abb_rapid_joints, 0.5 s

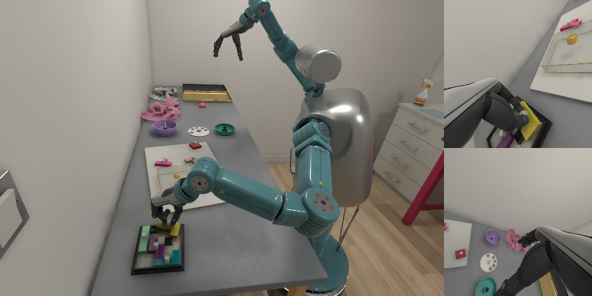R joints 151 -2 -73 53 85 -107 55, 543 16 407, 0 0 -100, 100 0 0, 96, tips 15 -12 123, 21 106 124, 4 106 125. L joints 146 109 -112 97 79 -69 1, 441 622 45, 0 0 -100, -98 -21 0, 2, tips 15 -33 124, 16 -57 126, 6 -43 74. Torso joints 130. Camera 127 1035 584, 32 -81 -50, -91 -41 7
T_ROB_R: MoveAbsJ [150.8,-1.9,-73.3,53.5,84.8,-106.7,55.5], vmax, fine, tool0;
T_ROB_R: g_MoveTo 96.0;
T_ROB_R: Set_thumb [15.0,-11.9,123.1];
T_ROB_R: Set_index [21.2,105.6,124.3];
T_ROB_R: Set_middle [4.0,106.2,125.3];
T_ROB_L: MoveAbsJ [146.0,109.3,-111.8,96.9,79.4,-68.8,0.6], vmax, fine, tool0;
T_ROB_L: g_MoveTo 2.1;
T_ROB_L: Set_thumb [15.4,-33.1,124.4];
T_ROB_L: Set_index [16.0,-57.1,125.8];
T_ROB_L: Set_middle [6.0,-43.3,73.7];
Set_torso [129.5];

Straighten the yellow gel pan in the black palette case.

T_ROB_L: MoveAbsJ [145.9,108.0,-108.2,96.5,80.3,-72.3,0.8], vmax, fine, tool0;
T_ROB_L: g_MoveTo 0.0;
T_ROB_L: Set_thumb [15.4,-40.1,123.5];
T_ROB_L: Set_index [17.0,-51.1,124.8];
T_ROB_L: Set_middle [6.1,-43.4,69.4];
